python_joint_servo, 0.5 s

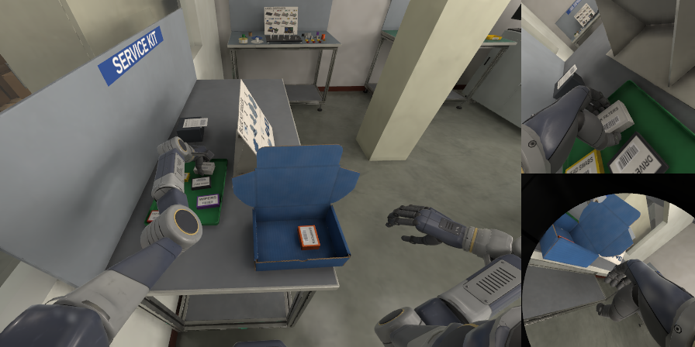R joints 52 26 15 83 65 -115 -88, 402 -414 938, 41 27 -87, 57 67 48, 44, tips 15 18 125, 21 76 126, 4 77 126, -13 77 122, -27 79 109. L joints -6 63 42 28 -15 -46 -32, 763 203 878, 11 -2 -99, -98 17 -11, 45, tips 16 -13 124, 21 -73 125, 4 -73 125, -13 -74 122, -27 -69 109. Torso joints 611. Base. Camera 116 -5 1475, 71 -3 -71, -5 -100 0
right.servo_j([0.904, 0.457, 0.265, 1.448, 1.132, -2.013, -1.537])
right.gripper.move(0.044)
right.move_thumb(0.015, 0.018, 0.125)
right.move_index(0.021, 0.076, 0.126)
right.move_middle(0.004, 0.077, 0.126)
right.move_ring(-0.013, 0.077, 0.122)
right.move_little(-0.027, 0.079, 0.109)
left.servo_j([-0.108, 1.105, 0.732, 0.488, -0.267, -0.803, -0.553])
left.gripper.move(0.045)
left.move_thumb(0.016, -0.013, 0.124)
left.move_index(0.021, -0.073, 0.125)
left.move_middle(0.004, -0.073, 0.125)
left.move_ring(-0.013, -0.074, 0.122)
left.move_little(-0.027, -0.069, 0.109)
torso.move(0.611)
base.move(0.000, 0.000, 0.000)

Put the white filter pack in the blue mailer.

right.servo_j([0.904, 0.456, 0.265, 1.447, 1.131, -2.013, -1.539])
right.move_middle(0.004, 0.076, 0.126)
right.move_ring(-0.013, 0.076, 0.122)
left.servo_j([-0.239, 1.013, 0.749, 0.858, -0.244, -1.032, -0.568])
left.gripper.move(0.030)
left.move_thumb(0.016, -0.031, 0.121)
left.move_index(0.021, -0.064, 0.123)
left.move_middle(0.004, -0.068, 0.124)
left.move_ring(-0.013, -0.071, 0.121)
left.move_little(-0.027, -0.068, 0.109)
